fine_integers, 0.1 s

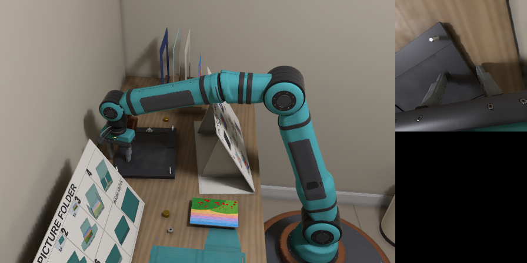R 647 495 27, 0 -1 -100, 84 54 0, 56. Base. Camera -342 1015 1001, 59 -53 -61, -65 -76 4
64682,49477,2748,14992,27549,-52,5612,0,0,0

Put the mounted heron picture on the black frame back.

64604,49457,4767,14988,27550,-49,5612,-1,4,0
